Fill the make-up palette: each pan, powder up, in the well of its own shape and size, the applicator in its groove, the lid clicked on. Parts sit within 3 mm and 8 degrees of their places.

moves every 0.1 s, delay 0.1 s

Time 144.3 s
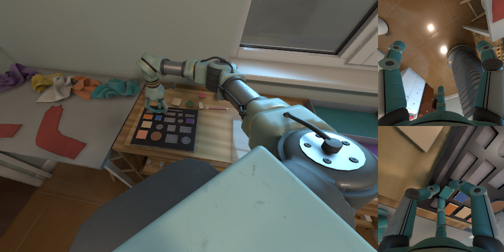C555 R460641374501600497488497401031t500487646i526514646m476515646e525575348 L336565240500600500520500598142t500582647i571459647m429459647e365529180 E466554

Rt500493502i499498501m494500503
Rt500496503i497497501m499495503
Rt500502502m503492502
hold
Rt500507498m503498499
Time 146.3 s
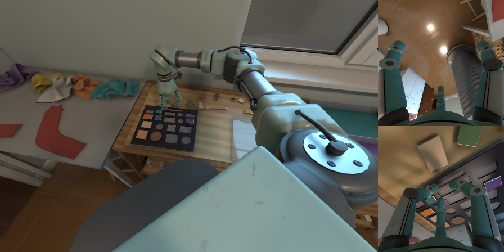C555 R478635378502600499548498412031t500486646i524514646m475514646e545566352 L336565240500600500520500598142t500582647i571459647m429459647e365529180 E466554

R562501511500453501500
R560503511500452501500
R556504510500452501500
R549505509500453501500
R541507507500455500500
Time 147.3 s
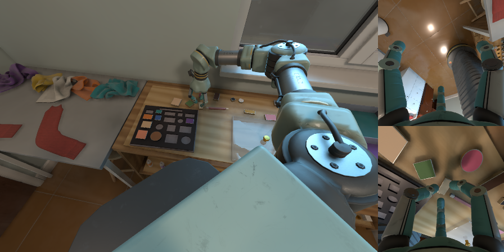C555 R511639384500600500600500506031t500486646i524514646m475514646e569562348 L336565240500600500520500598142t500582647i571459647m429459647e365529180 E466554

hold
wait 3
Rt500498500i510506500m491506500
hold
Rm492505500
hold
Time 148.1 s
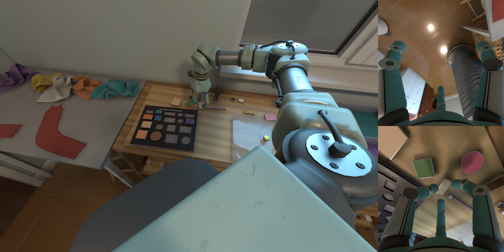C555 R511639385500600500600500508043t500485646i532518647m468518647e569562348 L336565240500600500520500598142t500582647i571459647m429459647e365529180 E466554

hold
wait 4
R501502499
R500506499
R500509499500500501500
R500511499
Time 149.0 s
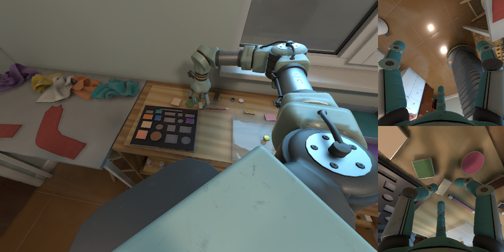C555 R511640385500600500600500508047t500484646i534520647m466520647e569563348 L336565240500600500520500598142t500582647i571459647m429459647e365529180 E466554

R501511499
R500509499
R501506499
hold
R501500499
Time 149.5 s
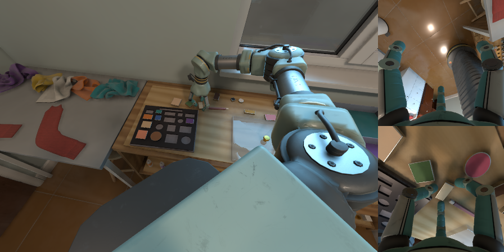C555 R511644384500600500600500508047t500484646i534520647m466520647e569565348 L336565240500600500520500598142t500582647i571459647m429459647e365529180 E466554

R501499499501500500500
hold
hold
hold
Rt500508500i493496500m506496500
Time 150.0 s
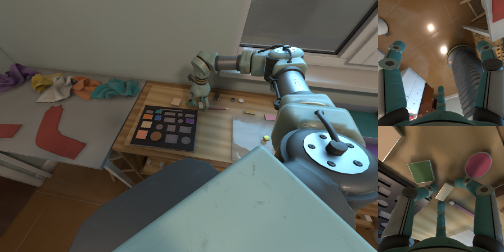C555 R511644384500600501600500508047t500484646i534520647m466520647e569565348 L336565240500600500520500598142t500582647i571459647m429459647e365529180 E466554

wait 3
Rt500503500i496498500m505498500
Rt500504499i494498499m507497499
Rt500505499i493497499m509497499
Rt500505498i492497498m510496498
Rt500505497i491496497m511496497
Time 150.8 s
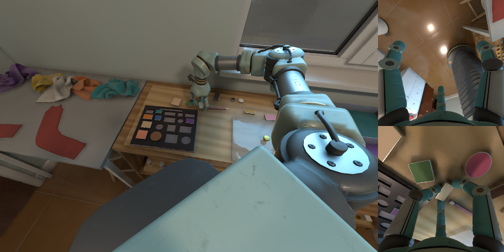C555 R511644384500600501600500508034t500492647i529517647m471517648e569565348 L336565240500600500520500598142t500582647i571459647m429459647e365529180 E466554

Rt500505496i490496497m512496496
hold
hold
hold
R500497499
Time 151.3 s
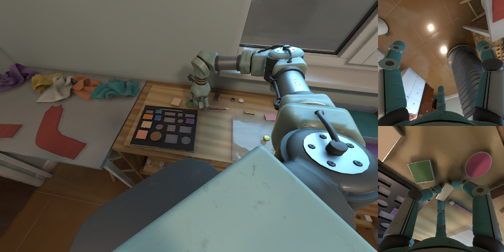C555 R511644384500600501600500508033t500493646i529517647m472517647e569565348 L336565240500600500520500598142t500582647i571459647m429459647e365529180 E466554

R500494499500501500500
R500489499500507500500
R499485498500516500500t500499501i498499499m501499499
R497481495500528500500t500498502i497499499m501498499
R495478492500538500500t500498502i496498498m502497498
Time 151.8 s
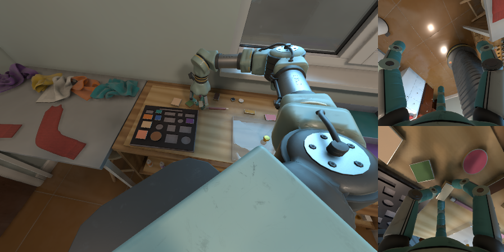C555 R511640384500600501600500494035t500491647i529516647m470517647e569563348 L336565240500600500520500598142t500582647i571459647m429459647e365529180 E466554

R492477487500544500500t500500501i494498498m505496498
R489479484500546500500t500502500i493498498m507497498
R486484480499546500500t500504498i492499498m509499498
R484489478499546500500
R483495476499547500500
